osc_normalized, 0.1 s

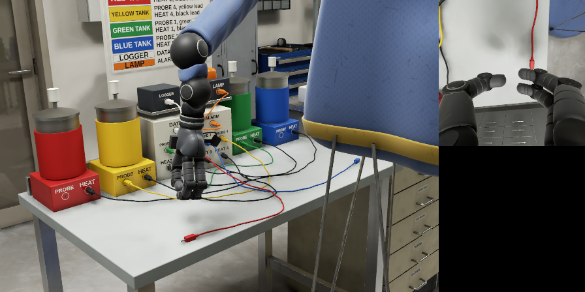R 570 49 98, 11 13 -99, -90 43 -4, 20, tips 0 -22 159, 15 21 161, -15 20 160. Base. Camera -270 896 575, 62 -73 -28, -77 -64 -3

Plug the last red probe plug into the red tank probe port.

[-0.082, 0.033, -0.032, 0.003, 0.001, 0.102, 0.74, 0.000, 0.000, 0.000, 0.000, 0.000, 0.000, 0.000, 0.000, 0.000, 0.000, 0.000, 0.000]
